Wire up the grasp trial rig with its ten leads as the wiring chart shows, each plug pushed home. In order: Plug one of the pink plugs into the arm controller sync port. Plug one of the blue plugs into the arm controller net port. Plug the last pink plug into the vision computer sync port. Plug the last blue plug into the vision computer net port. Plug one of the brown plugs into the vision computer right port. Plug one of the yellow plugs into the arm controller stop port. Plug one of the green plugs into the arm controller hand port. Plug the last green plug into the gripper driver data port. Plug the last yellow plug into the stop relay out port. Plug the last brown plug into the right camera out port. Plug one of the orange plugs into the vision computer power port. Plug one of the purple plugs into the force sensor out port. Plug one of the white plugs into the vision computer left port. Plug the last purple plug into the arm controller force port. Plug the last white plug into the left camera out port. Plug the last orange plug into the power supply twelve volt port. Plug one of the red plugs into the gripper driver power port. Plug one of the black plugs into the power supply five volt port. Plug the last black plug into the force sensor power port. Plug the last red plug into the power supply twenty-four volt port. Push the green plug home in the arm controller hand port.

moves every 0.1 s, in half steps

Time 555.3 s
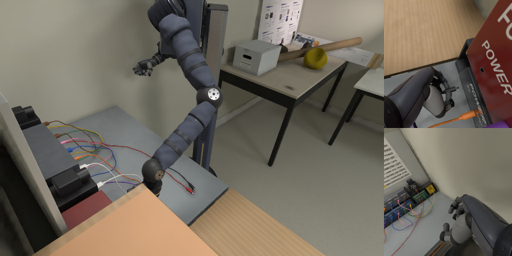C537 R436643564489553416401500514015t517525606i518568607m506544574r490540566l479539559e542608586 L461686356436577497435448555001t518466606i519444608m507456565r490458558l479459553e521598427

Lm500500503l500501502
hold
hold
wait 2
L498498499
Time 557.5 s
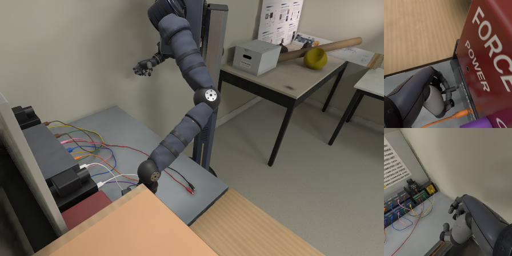C537 R436643564489553416401500514015t517525606i518568607m506544574r490540566l479539559e542608586 L457686354435576498437448557001t518466606i519444608m507456567r490458560l478460554e518599425

L497500497
hold
L497498497
L497498497
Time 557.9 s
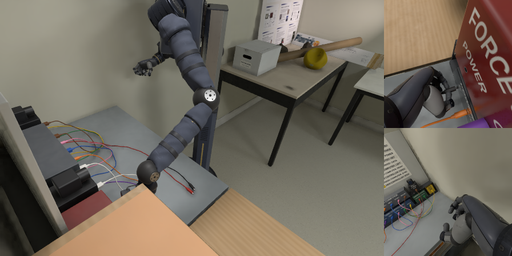C537 R436643564489553416401500513015t517525606i518568607m506544574r490540566l479539559e542608586 L457686354435576498437448557001t518466606i519444608m507456567r490458560l478460554e518599425

L495500496
L495500496
L495500496
L495500496
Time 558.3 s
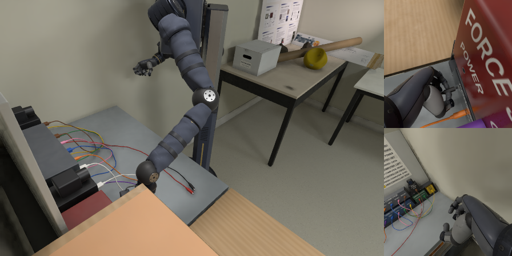C537 R436643564489553416401500513015t517525606i518568607m506544574r490540566l479539559e542608586 L456686353435576498437448557001t518466606i519444608m507456567r490458560l478460554e517599424

Lt500496498i500504498
L497500497i501504498m500500499r500500499l501500499
Lm500500498r500500498l501499499
Lt501495498i501505498m500500497r500499498l500499498
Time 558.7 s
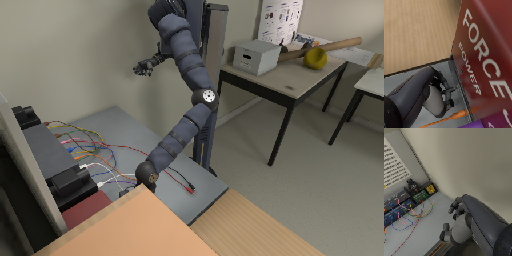C537 R436643564489553416401500513015t517525606i518568607m506544574r490540566l479539559e542608586 L456686353435576498437448557001t517466606i519444608m507456566r490458558l479459553e517599424

Lr500499498
Lt501492496i501508495
Lt502487493i502512492
Lt502486493i503513492
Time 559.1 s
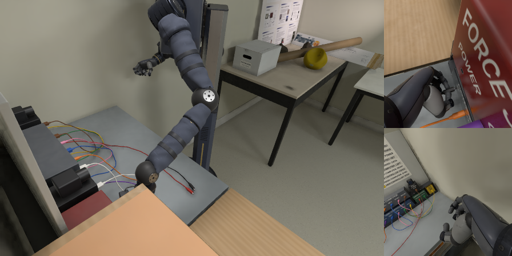C537 R436643564489553416401500513015t517525606i518568607m506544574r490540566l479539559e542608586 L456686353435576498437448557000t518465606i520444608m507456564r490457557l478459552e516599424

Li502514491m500499499r500500499l500500499
Lt502486492
Lt503487493i502513492r500499499
Lt503486492i502514491m500500499
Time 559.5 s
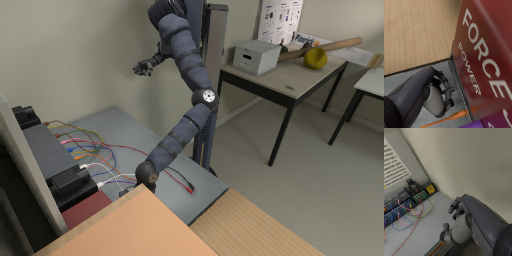C537 R436643564489553416401500514015t517525606i518568607m506544574r490540566l479539559e542608586 L456686353435576498437448557001t517465606i519444608m507455563r490457556l478459551e516599424

L497500497
Li503514491
hold
hold
hold
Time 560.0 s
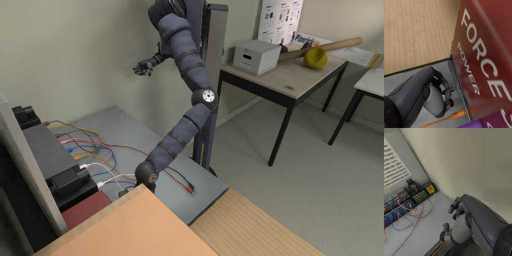C537 R436643564489553416401500514015t517525606i518568607m506544574r490540566l479539559e542608586 L456686353435576498437448557001t517465606i518444608m507455563r490457556l478459551e516599424

L497500497
hold
hold
L495500496
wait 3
L495498495
